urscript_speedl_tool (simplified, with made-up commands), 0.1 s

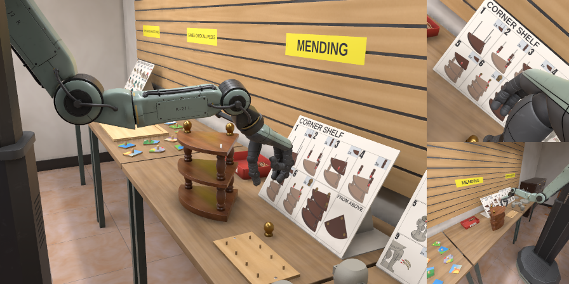R 144 409 1036, -1 100 0, 88 1 47, 45, tips 19 23 148, 31 88 150, 8 88 150, -13 48 80. Base. Camera 576, 0 29 96, 100 0 0

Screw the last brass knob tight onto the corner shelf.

speedl(in_tool([-0.029, 0.005, 0.169, 0.00, 0.00, 0.00]), a=5)
rq_move(154)
set_thumb([0.000, 0.000, 0.000])
set_index([0.000, 0.000, 0.000])
set_middle([0.000, 0.000, 0.000])
set_ring([0.000, 0.000, 0.000])
set_base([0.000, 0.000, 0.00])
